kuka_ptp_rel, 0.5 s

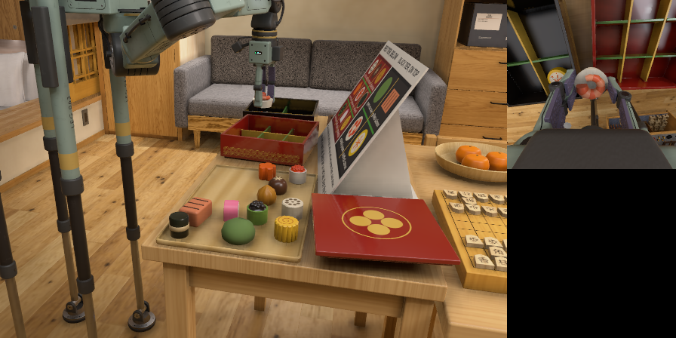R joints 54 108 -72 133 115 -90 90, 534 96 867, 0 0 -100, -14 -99 0, 52. Torso joints 559. Base. Camera 751 -1067 1133, -18 91 -37, 98 21 2

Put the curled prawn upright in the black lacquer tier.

PTP_REL {A1 -21.19, A2 0.04, A3 -3.25, A4 -7.20, A5 -2.35, A6 -0.92, A7 8.36}
GRIP(49.5)
